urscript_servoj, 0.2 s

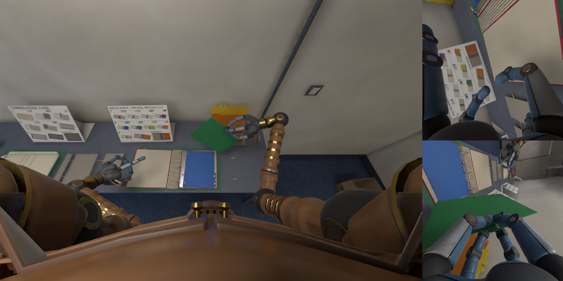R joints -6 7 22 102 70 -111 -27, 571 -103 305, 2 93 -38, 79 22 58, 1, tips 0 -9 178, 10 0 178, -1 11 178, -10 1 178. L joints 30 -12 32 113 52 -95 -33, 407 507 166, 65 -30 -70, -74 -44 -51, 24, tips 0 22 162, 143 0 160, 0 -22 163, -146 0 158. Torso joints 641. Base. Head 0 60. Camera 102 1 1011, 49 0 -87, 0 -100 0
servoj([-0.0999, 0.1252, 0.3852, 1.7777, 1.2189, -1.9411, -0.4674]) # right
rq_move(254) # right
set_thumb([0.000, -0.009, 0.178]) # right
set_index([0.010, 0.000, 0.178]) # right
set_middle([-0.001, 0.011, 0.178]) # right
set_ring([-0.010, 0.001, 0.178]) # right
servoj([0.5155, -0.2094, 0.5662, 1.9655, 0.9120, -1.6515, -0.5683]) # left
rq_move(224) # left
set_thumb([0.000, 0.022, 0.162]) # left
set_index([0.143, 0.000, 0.160]) # left
set_middle([0.000, -0.022, 0.163]) # left
set_ring([-0.146, 0.000, 0.158]) # left
set_torso([0.641])
set_base([0.000, 0.000, 0.0000])
set_head([-0.0010, 1.0513])

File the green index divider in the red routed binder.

servoj([-0.1248, 0.0363, 0.3858, 1.8162, 1.2877, -1.8472, -0.2878]) # right
rq_move(255) # right
set_thumb([0.000, 0.018, 0.159]) # right
set_index([-0.026, -0.001, 0.148]) # right
set_middle([0.000, -0.028, 0.148]) # right
set_ring([0.028, 0.000, 0.147]) # right
set_index([0.147, 0.000, 0.157]) # left
set_middle([0.000, -0.021, 0.162]) # left
set_base([0.000, 0.000, -0.0002])
